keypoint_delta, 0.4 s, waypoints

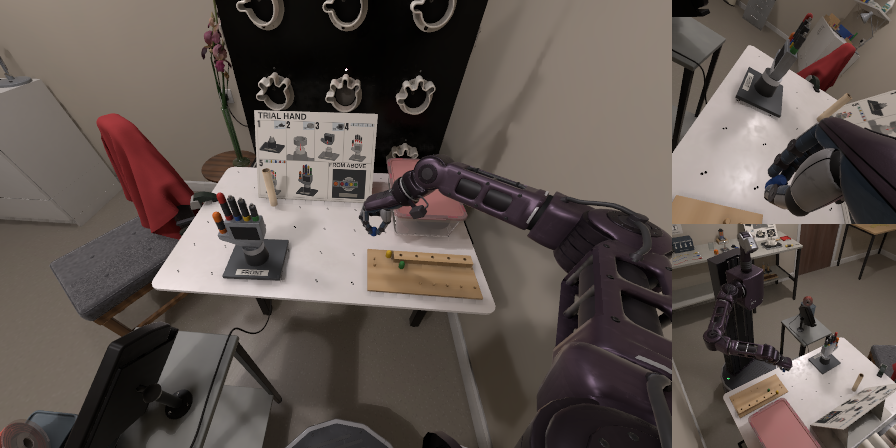R 91 454 421, -2 100 -8, -92 1 40, 9, tips 13 27 105, 20 45 105, 5 51 105, -8 35 49, -19 34 44. Base. Head -14 46. Camera 613, 0 72 70, 100 0 0

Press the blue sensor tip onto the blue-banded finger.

R370436508478500501503500507t501507498i499496498m500497499r500500500l500500500 B500500500
